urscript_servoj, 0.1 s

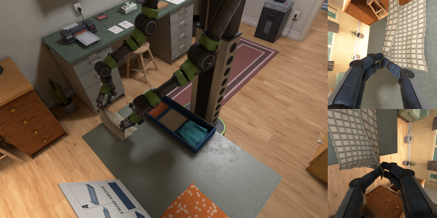R joints 2 19 54 9 -70 -15, 652 -174 79, 67 20 -71, 72 5 69, 0, tips 0 -5 146, 12 5 147, -12 6 148. L joints -13 20 51 20 -65 -8, 638 39 79, 65 -40 -64, -72 -6 -69, 0, tips 0 5 147, 12 -6 147, -12 -5 148. Torso joints 840. Base. Camera 828 678 950, -38 -52 -77, -75 65 -7
servoj([0.0345, 0.3236, 0.9481, 0.1484, -1.2268, -0.2557]) # right
rq_move(255) # right
set_thumb([0.000, -0.005, 0.146]) # right
set_index([0.012, 0.005, 0.147]) # right
set_middle([-0.012, 0.006, 0.148]) # right
servoj([-0.2338, 0.3462, 0.8849, 0.3481, -1.1347, -0.1404]) # left
rq_move(255) # left
set_thumb([0.000, 0.005, 0.147]) # left
set_index([0.012, -0.006, 0.147]) # left
set_middle([-0.012, -0.005, 0.148]) # left
set_torso([0.840])
set_base([0.000, 0.000, 0.0000])

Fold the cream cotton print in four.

servoj([0.0371, 0.3016, 0.9475, 0.1417, -1.2310, -0.2645]) # right
set_thumb([0.000, 0.005, 0.142]) # right
set_index([0.012, -0.003, 0.143]) # right
set_middle([-0.012, -0.003, 0.144]) # right
servoj([-0.2423, 0.3168, 0.8911, 0.3604, -1.1338, -0.1359]) # left
rq_move(254) # left
set_thumb([0.000, -0.007, 0.142]) # left
set_index([0.012, 0.001, 0.144]) # left
set_middle([-0.012, 0.005, 0.144]) # left
set_base([0.000, 0.000, 0.0002])
